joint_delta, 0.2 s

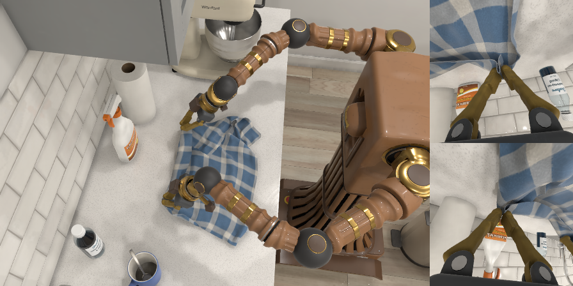R joints 99 3 77 60 76 53 -133, 677 46 64, 59 21 -78, -33 94 0, 2. L joints 90 44 94 76 -110 -64 35, 680 312 63, 57 -1 -82, 1 100 0, 2. Torso joints 359. Camera 487 723 1118, 7 -51 -86, -99 -14 0

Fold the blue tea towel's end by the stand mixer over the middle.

R480485502452510484460498 L490479496464498518490503
